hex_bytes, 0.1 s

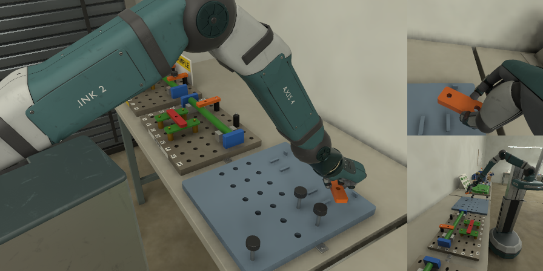R 298 561 611, -2 92 40, 100 5 -8, 11, tips 15 29 124, 16 67 125, 6 45 63. Base. Camera 1529, -3 54 84, 100 6 0

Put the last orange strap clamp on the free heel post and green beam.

7FB8037FD800800800FFF8008008008008008008008008009397FE7D0
